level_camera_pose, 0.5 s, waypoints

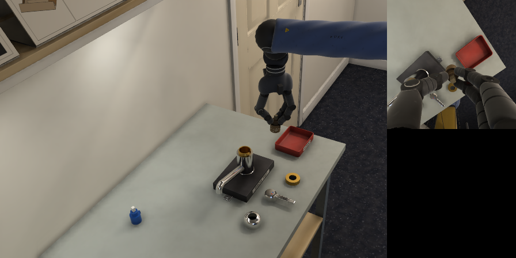R 189 860 1173, 0 100 -1, 98 0 20, 11, tips 0 -18 176, 15 15 177, -15 15 178. Camera 1896, -6 60 80, 99 10 0
R547715543500600499598500520011t500500500i500500500m500500500

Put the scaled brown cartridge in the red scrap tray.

R566731557500600500600500501000t500521491i500484494m500483493
